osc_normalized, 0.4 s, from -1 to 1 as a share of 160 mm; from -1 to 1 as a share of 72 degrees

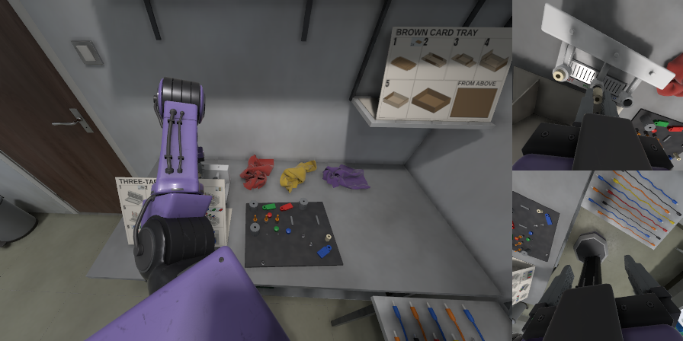R 392 -161 493, 0 0 -100, 0 -100 0, 94. L 242 719 164, 0 0 -100, 91 -41 0, 18. Base. Head 53 45. Camera 99 66 783, 42 56 -71, 80 -60 0

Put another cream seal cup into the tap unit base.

[0.000, 0.000, 0.000, 0.000, 0.000, 0.000, -1.00, 0.005, -0.002, -0.004, 0.000, 0.000, 0.000, 0.82, 0.000, 0.000, 0.000, 0.000, 0.000]
